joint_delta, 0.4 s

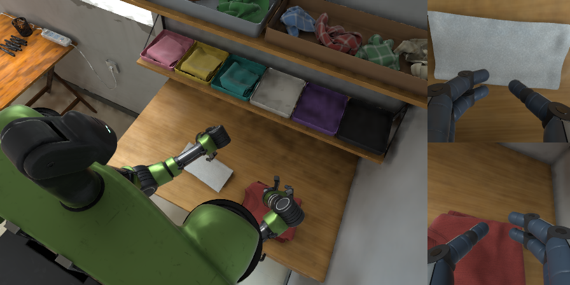R joints 28 -13 126 40 -101 40, 480 -321 969, 70 -12 -71, 20 -91 35, 24, tips 0 -21 146, 12 20 146, -12 20 146. L joints -29 17 83 -39 -111 -79, 520 49 872, -1 0 -100, 14 99 -1, 24, tips 0 21 146, 12 -20 147, -12 -20 147. Torso joints 687. Base. Camera 1 -252 2017, 45 22 -86, 46 -89 1

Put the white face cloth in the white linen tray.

R498506491499502501501t500500500i500501500m500500500 L501507487502504502499t500500500i500499499m500500500 B498501500
